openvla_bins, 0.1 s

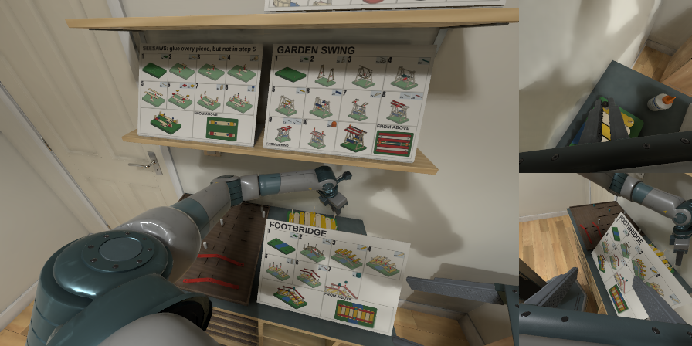R 271 249 333, -53 30 79, 66 -44 61, 113. L 342 165 828, 45 57 69, 44 53 -72, 12. Base. Head 42 36. Camera 742, 0 -81 -59

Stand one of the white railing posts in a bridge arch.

128 128 128 128 128 128 224 128 129 128 128 128 128 19 128 128 128 128 128
